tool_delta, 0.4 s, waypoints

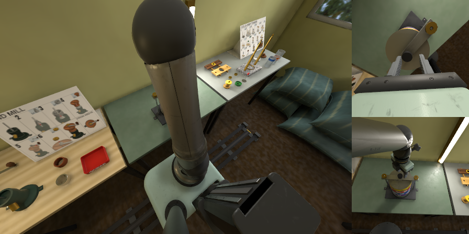R -28 453 544, -1 100 0, 98 1 -19, 44. Camera 731, 0 84 54, 100 0 0

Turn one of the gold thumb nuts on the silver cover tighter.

R531529498500501417500
